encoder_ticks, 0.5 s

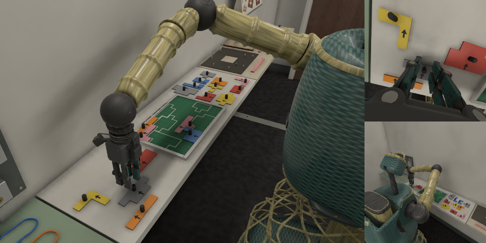R joints 110 -8 73 86 112 73 -85, 603 349 53, 0 0 -100, -12 -99 0, 28. Torso joints 505. Camera 242 836 657, 30 -76 -57, -93 -37 1
3298,1954,2878,3029,3321,2874,1082,28,505

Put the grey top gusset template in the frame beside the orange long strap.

3283,1952,2865,3031,3307,2860,1086,24,505
